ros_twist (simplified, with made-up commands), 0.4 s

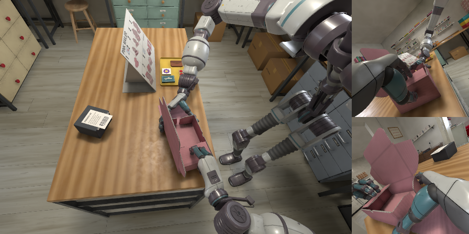R 578 -114 846, -4 91 -41, 99 9 11, 119, tips 33 -25 148, 33 162 134, 6 156 148. L 573 94 896, 5 -61 -79, -6 79 -61, 51, tips 21 -23 153, 30 -94 155, 6 -94 154. Base. Camera 774 295 1574, -21 -52 -83, -96 29 6

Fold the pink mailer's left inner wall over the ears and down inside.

right_twist: {linear: {x: 0.000, y: 0.000, z: 0.000}, angular: {x: 0.00, y: 0.00, z: 0.00}}
right_gripper: {position: 0.119}
right_thumb: {thumb_x: 0.000, thumb_y: 0.000, thumb_z: 0.000}
right_index: {index_x: 0.000, index_y: 0.000, index_z: 0.000}
right_middle: {middle_x: 0.000, middle_y: 0.000, middle_z: 0.000}
left_twist: {linear: {x: 0.004, y: -0.010, z: -0.013}, angular: {x: 0.35, y: 0.02, z: -0.07}}
left_gripper: {position: 0.051}
left_thumb: {thumb_x: 0.000, thumb_y: 0.000, thumb_z: 0.000}
left_index: {index_x: 0.000, index_y: 0.000, index_z: 0.000}
left_middle: {middle_x: -0.002, middle_y: -0.001, middle_z: -0.001}
cmd_vel: {linear: {x: 0.000, y: 0.000}, angular: {z: 0.000}}
